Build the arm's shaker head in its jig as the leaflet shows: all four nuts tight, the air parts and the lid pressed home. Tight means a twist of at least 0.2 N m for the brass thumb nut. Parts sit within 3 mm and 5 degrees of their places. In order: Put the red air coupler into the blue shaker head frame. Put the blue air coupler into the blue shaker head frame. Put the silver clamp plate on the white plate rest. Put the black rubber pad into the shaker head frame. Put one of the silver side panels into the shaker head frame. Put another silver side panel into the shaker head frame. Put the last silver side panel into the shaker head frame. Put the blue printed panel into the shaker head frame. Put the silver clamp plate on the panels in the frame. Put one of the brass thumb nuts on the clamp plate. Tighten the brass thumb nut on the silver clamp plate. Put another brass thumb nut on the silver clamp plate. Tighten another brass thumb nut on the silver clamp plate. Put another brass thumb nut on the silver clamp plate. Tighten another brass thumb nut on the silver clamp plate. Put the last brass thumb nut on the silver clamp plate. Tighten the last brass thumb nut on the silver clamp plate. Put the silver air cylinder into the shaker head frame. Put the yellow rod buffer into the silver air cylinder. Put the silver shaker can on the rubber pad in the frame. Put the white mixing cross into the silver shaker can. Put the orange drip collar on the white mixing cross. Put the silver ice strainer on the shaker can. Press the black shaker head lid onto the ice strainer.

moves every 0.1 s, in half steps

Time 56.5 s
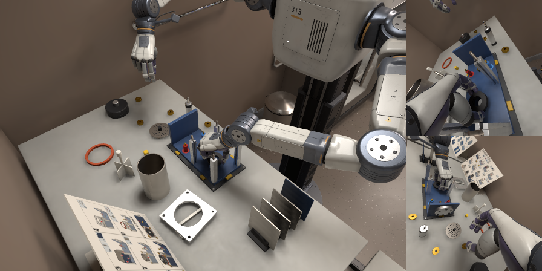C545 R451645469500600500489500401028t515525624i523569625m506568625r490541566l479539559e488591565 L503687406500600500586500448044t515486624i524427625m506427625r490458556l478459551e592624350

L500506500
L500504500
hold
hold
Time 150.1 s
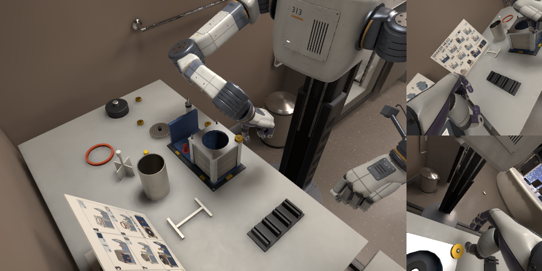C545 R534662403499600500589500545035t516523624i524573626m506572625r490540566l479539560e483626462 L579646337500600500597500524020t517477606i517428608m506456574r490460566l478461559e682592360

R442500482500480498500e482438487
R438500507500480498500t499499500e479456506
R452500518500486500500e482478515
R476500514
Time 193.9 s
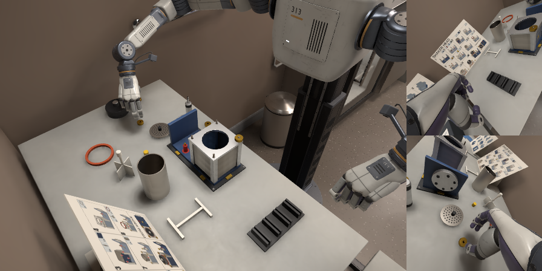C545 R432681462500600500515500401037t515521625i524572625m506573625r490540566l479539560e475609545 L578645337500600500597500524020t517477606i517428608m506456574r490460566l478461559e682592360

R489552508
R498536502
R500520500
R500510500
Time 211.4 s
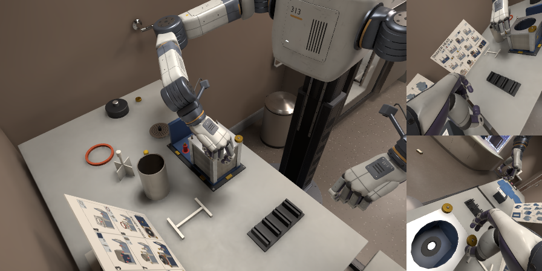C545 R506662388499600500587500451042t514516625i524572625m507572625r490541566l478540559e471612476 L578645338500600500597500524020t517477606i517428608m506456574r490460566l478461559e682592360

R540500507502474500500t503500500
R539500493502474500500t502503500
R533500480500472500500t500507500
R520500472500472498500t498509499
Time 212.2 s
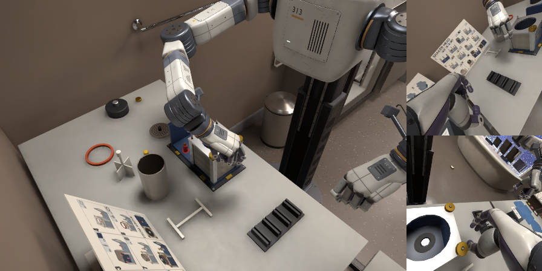C545 R511662383500600501599500484029t515528623i524572625m507572625r490541566l478540559e477612463 L579645337500600500597500524020t517477606i517428608m506456574r490460566l478461559e682592360

R461502521500472500500t496494501
R472500535500472500500t499492501
R493500540500472500500t503494501e492494512
R511500541500472500500t507496501e492496512
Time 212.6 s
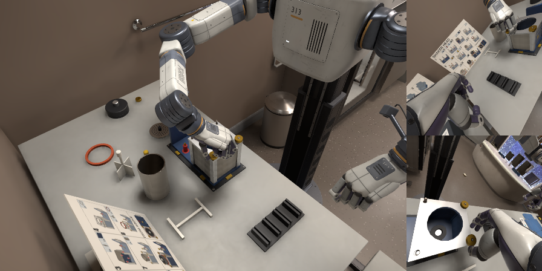C545 R505662389500600500600500506040t507517624i524572625m507572625r490541566l478540559e477612463 L578645337500600500597500524020t517477606i517428608m506456574r490460566l478461559e682592360

R530500531500472502500t509500501e497494505
R538500522500472500500t509505501
R541500503502472500500t506510500
R538500487502472500500t502512499
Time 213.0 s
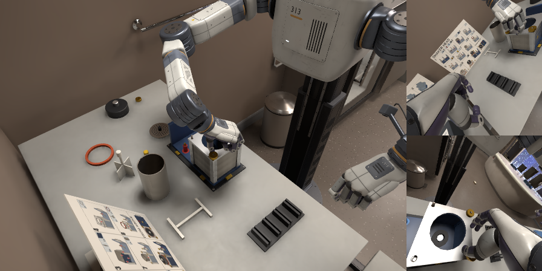C545 R511662393500600500597500525041t522516625i524572625m507572625r490541566l478540559e477611462 L578645338500600500597500524020t517477606i517428608m506456574r490460566l478461559e682592360

R529500469500472500500t497506499i500499500
R513500457500472498500t492507499i500497500m500497500r500500499
R483500458500472500500t493498500i499500500m500500501r500499500
R454502471500472500500t496498500i500501500
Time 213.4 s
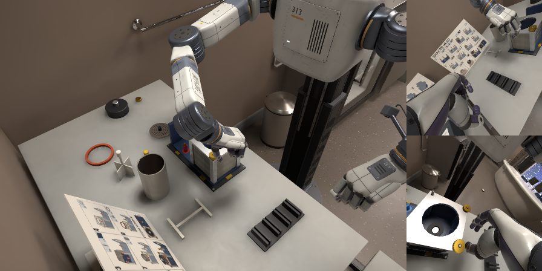C545 R511662385500600500590500543033t516523624i523571625m507571625r490540566l478540559e485610452 L579646337500600500597500524020t517477606i517428608m506456574r490460566l478461559e682592360

R441500498500472500500
R444498518500474500500t499499500m500501500
R467498518500484502500
R487500508
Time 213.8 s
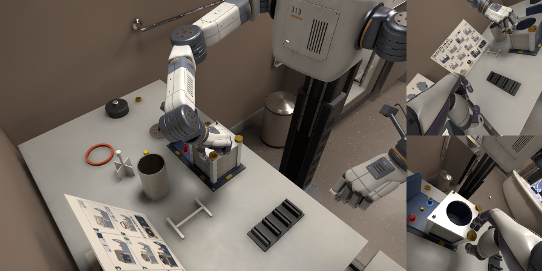C545 R502662387500600500583500556036t515521624i524572625m507573626r490540566l478540559e486608449 L578645337500600500597500524020t517477606i517428608m506456574r490460566l478461559e682592360

hold
R500500500500500500500
R500500500
hold
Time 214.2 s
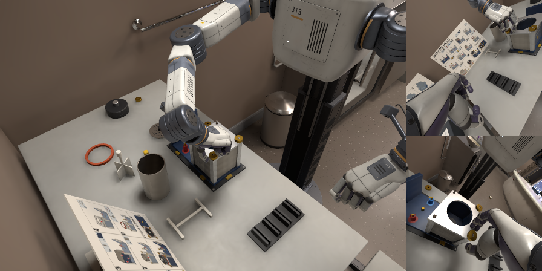C545 R502662387500600500583500556036t515521624i524572625m507573626r490540566l478540559e486608449 L579645337500600500597500524020t517477606i517428608m506456574r490460566l478461559e682592360

R505500503
R514500508
R515500516e485498517
R509502529
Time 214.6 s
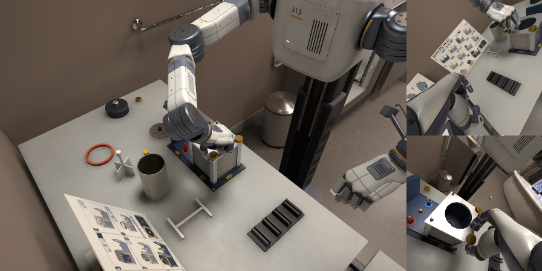C545 R504662389500600500583500556039t513518624i524572625m507573626r490540566l478540559e485608451 L579646337500600500597500524020t517477606i517428608m506456574r490460566l478461559e682592360

R510500535t501502500
R523500537
R537500524t503509500
R543500505t500511499
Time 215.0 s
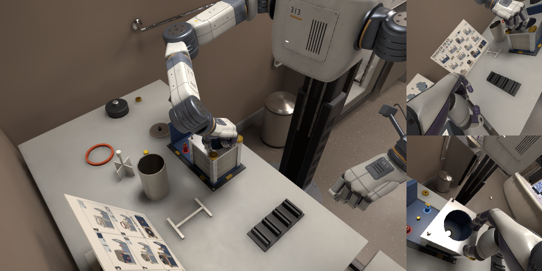C545 R508662396500600500583500556040t519517625i524572625m507572626r490540566l478540559e481609457 L578645338500600500597500524020t517477606i517428608m506456574r490460566l478461559e682592360

R541500479t497511499
R535500457t495507499
R510500450t495502500
R474500454t499497500
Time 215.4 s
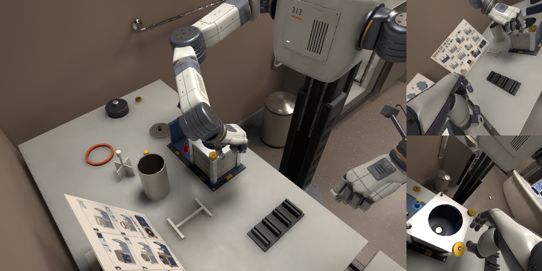C545 R513662388500600501583500556031t515527624i524572625m507573626r490540566l478540559e486610451 L579646337500600500597500524020t517477606i517428608m506456574r490460566l478461559e682592360

R449500472t500495501e520482474
R441500500
R452500514t500497500
R474500513
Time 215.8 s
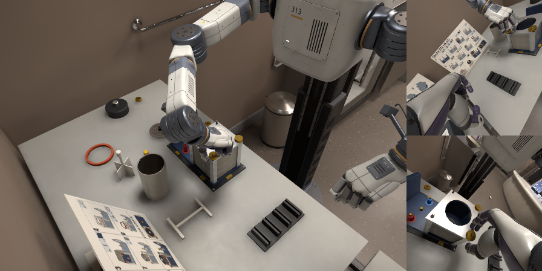C545 R503662387500600500583500556036t515522625i524572625m507573626r490540566l478540559e487608449 L579645337500600500597500524020t517477606i517428608m506456574r490460566l478461559e682592360

hold
hold
hold
hold
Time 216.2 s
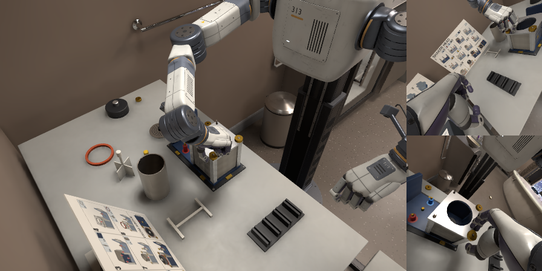C545 R502662387500600500583500556036t515521624i524572625m507573626r490540566l478540559e486608449 L579645337500600500597500524020t517477606i517428608m506456574r490460566l478461559e682592360

hold
hold
hold
R502500502
hold
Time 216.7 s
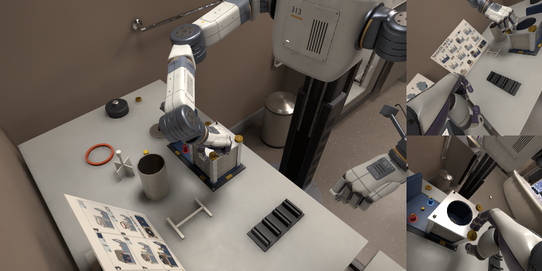C545 R502662387500600500583500556036t515521624i524572625m507573626r490540566l478540559e486607449 L579645337500600500597500524020t517477606i517428608m506456574r490460566l478461559e682592360

hold
hold
Rt500505500i500495500m500494500
hold
Ri500495500m500494500
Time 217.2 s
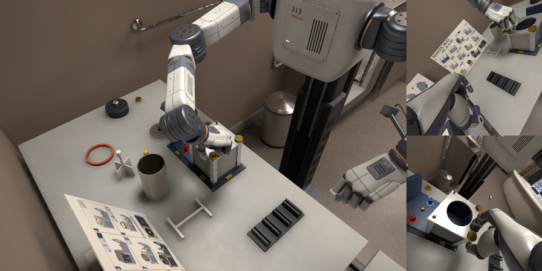C545 R502662388500600500583500556031t515523624i524570626m507570626r490540566l478540559e486608450 L579645337500600500597500524020t517477606i517428608m506456574r490460566l478461559e682592360

Rt500504500i500495500m500494500
Rt500504500i500495500m500494500
Ri500495500m500494500
Rt500499500i500494500m500499499
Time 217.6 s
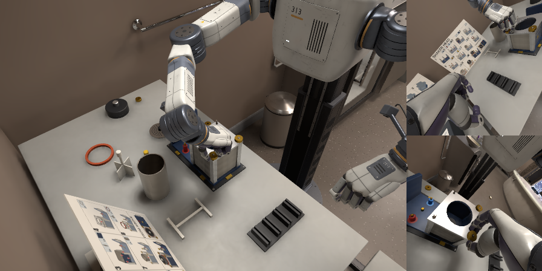C545 R502662388500600500583500556021t515527624i524564626m507564626r490540566l478540559e486608450 L579645337500600500597500524020t517477606i517428608m506456574r490460566l478461559e682592360

Rt500501500i500498500m500498499
Rt501506499i499498499m499496498r500501499
Rt501511498i499497498m499494498r500500497l501500498
Rt501509498
Ri499496499m500494498r500500497l501500497
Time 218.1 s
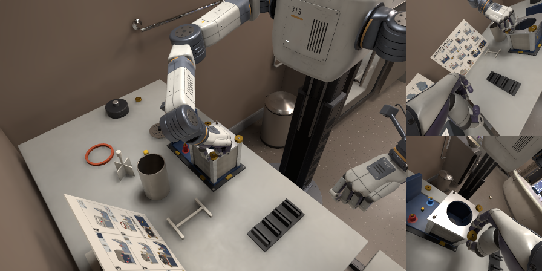C545 R502662388500600500583500556019t515529624i524562625m506563626r490540564l479540558e486608450 L579645337500600500597500524020t517477606i517428608m506456574r490460566l478461559e682592360

R500500500500506500500r500500497
R500500500500544500500i499495499r500500497l500500498
R500500500500586500500r500500497l500500498e449514572
R498500500498610500500t500509498r500500497l500500498
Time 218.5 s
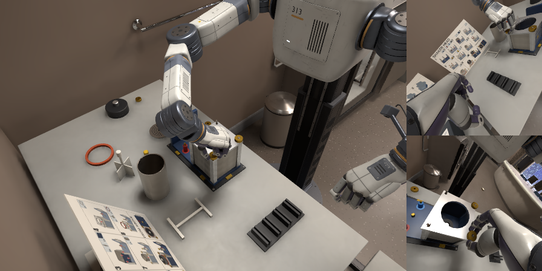C545 R502662387500600501595500531019t515528624i524562625m506562626r490540560l479540555e481609456 L579645337500600500597500524020t517477606i517428608m506456574r490460566l478461559e682592360

R498500500498616500500
R498500500498616500500t500510497m500494498r500501498l500501498e447510606
R498500500500616500500t501511497i499494498m500493497
R498500500498608498500t501512497l500501498
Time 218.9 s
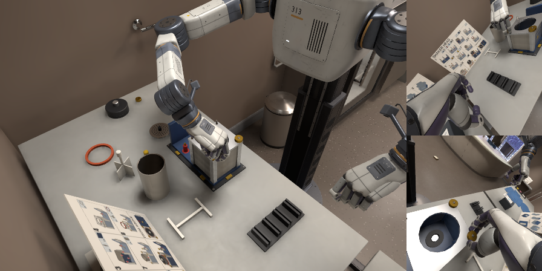C545 R502662388499600501589501454018t514529624i524562626m507563626r490540558l479541553e471611476 L579645337500600500597500524020t517477606i517428608m506456574r490460566l478461559e682592360

R498500500498600498500r500501499e473480570
R498500500498590500500l500501499
R500500500498586500500t502511497r499501499e488482535
R500500500498584500500
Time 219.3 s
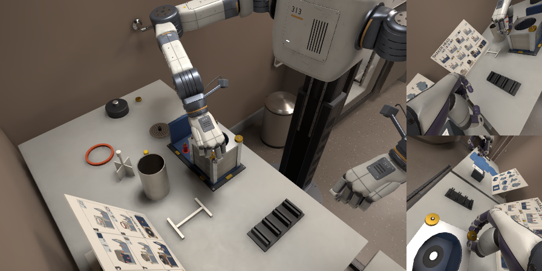C545 R502662387500600501549501413018t514529624i524562625m507563626r490541557l478541551e467607486 L579645337500600500597500524020t517477606i517428608m506456574r490460566l478461559e682592360

R500500502500586500500
R500500502500586502500m499492497r500502499
R500500500500592502500
R500500500500602502500
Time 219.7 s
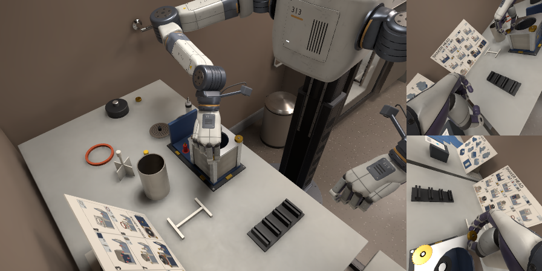C545 R502662387500600500484500401018t513529624i524562625m506563626r490543556l478542551e467609485 L579645337500600500597500524020t517477606i517428608m506456574r490460566l478461559e682592360

R498500500500612500500
R498500500500616502500t505511497e536528417
R498500500502618502500
R502498500502616502500t508512497e552514402
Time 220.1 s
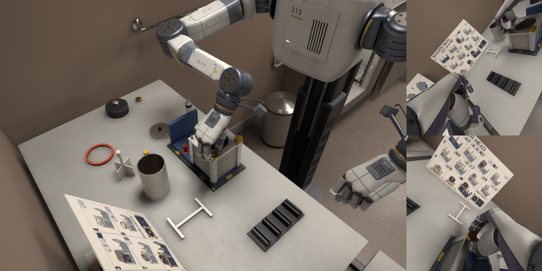C545 R502662387501600500425500434018t511529624i524562625m506562626r490543556l478542551e474615471 L579645337500600500597500524020t517477606i517428608m506456574r490460566l478461559e682592360

R502500502502616502500e550482402
R502500502502616502500e548452404
R502500498502606502500e545442417
R502498498502568502500t509512497i498493498m500494498
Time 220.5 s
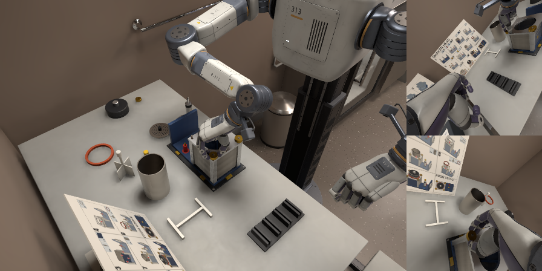C545 R502662388500600500401500515017t512529624i524562625m506561625r490543556l478542551e483609454 L579645337500600500597500524020t517477606i517428608m506456574r490460566l478461559e682592360

R502498498
Re505490491
hold
hold
